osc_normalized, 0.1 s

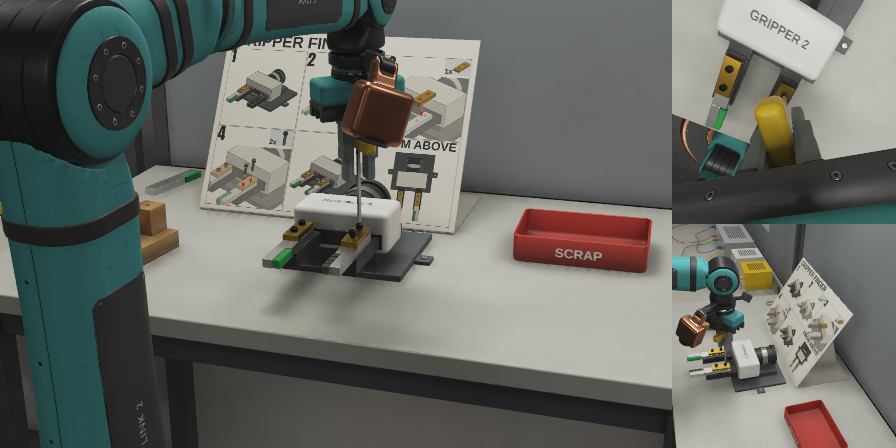R 562 -93 157, 0 0 -100, 58 -81 0, 17. Base. Camera -666 -395 536, 91 25 -34, 26 -97 -2

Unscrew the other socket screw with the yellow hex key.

[-0.002, 0.000, -0.010, 0.000, 0.001, -0.169, 1.00, 0.000, 0.000, 0.000]
